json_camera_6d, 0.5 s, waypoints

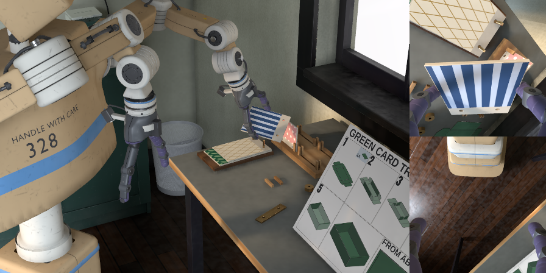R -118 81 1361, 2 89 46, 47 -42 78, 126, tips 0 -74 146, 0 74 147. L 162 -44 1973, 43 68 59, 37 -73 58, 94, tips 0 56 146, 0 -54 147. Base. Camera 1015, -2 -89 -46
{"right": {"position": [-0.118, 0.081, 1.361], "rotation": [-0.881, -0.206, 0.426, 0.473, -0.416, 0.777], "gripper": 0.126, "thumb": [0.000, -0.074, 0.146], "index": [0.000, 0.074, 0.147]}, "left": {"position": [0.162, -0.044, 1.973], "rotation": [-0.826, 0.030, 0.563, 0.366, -0.731, 0.576], "gripper": 0.094, "thumb": [0.000, 0.056, 0.146], "index": [0.000, -0.054, 0.147]}, "base": [0.000, 0.000, 0.000]}

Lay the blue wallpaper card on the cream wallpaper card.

{"right": {"position": [-0.118, 0.081, 1.361], "rotation": [-0.881, -0.205, 0.426, 0.473, -0.417, 0.776], "gripper": 0.126, "thumb": [0.000, -0.074, 0.146], "index": [0.000, 0.074, 0.147]}, "left": {"position": [0.088, -0.014, 2.005], "rotation": [-0.905, 0.372, -0.205, -0.369, -0.451, 0.813], "gripper": 0.079, "thumb": [0.000, 0.035, 0.146], "index": [0.000, -0.023, 0.145]}, "base": [0.000, 0.000, -0.001]}
